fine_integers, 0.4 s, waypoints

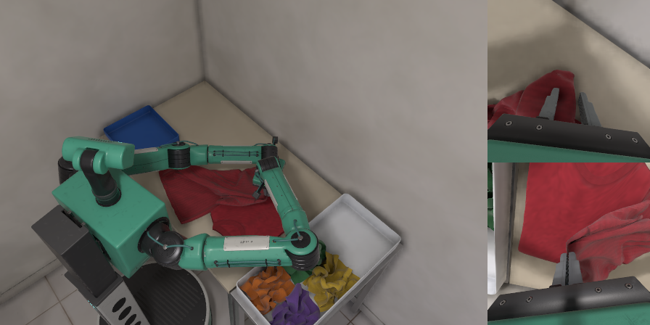R 548 -284 172, 12 5 -99, -32 95 1, 2. L 737 -188 65, 39 10 -92, 23 -97 0, 35. Base. Camera -226 -774 1543, 48 38 -79, 62 -78 0
54782,-28432,17182,-4799,29713,427,223,73654,-18849,6464,-30058,-3440,-6291,3505,0,0,0

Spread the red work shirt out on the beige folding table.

54774,-28463,17182,-4815,29710,431,210,74493,-18558,4150,-30067,-3429,-6336,3505,16,-5,-2
